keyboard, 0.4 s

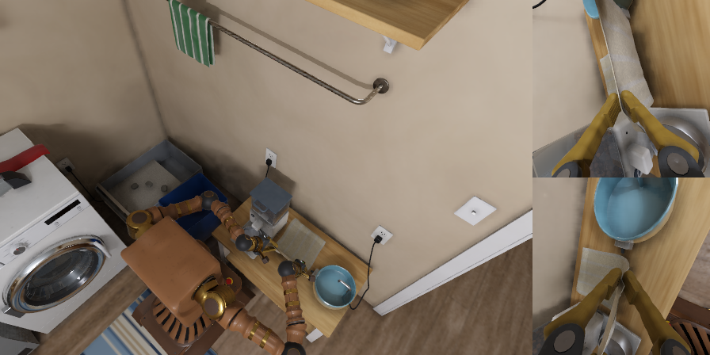R 238 1375 438, 45 85 26, -56 50 -66, 1. L 107 1377 552, 68 70 22, -49 66 -57, 2. Camera 1998, 4 82 57, 100 -5 0

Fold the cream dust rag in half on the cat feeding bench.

R> a28 f45 s32 k6 j5 x1 L> a27 f44 s32 k6 j5 x2
